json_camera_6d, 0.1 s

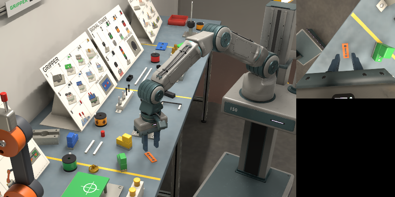R 10 170 1384, 0 86 51, -87 25 -42, 34. Base. Camera 899, 0 -86 -50
{"arm": {"position": [0.010, 0.170, 1.384], "rotation": [0.487, 0.444, -0.752, -0.873, 0.249, -0.419], "gripper": 0.034}, "base": [0.000, 0.000, 0.000]}

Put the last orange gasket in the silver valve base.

{"arm": {"position": [0.010, 0.196, 1.399], "rotation": [0.487, 0.438, -0.755, -0.873, 0.244, -0.422], "gripper": 0.034}, "base": [0.000, 0.000, 0.000]}
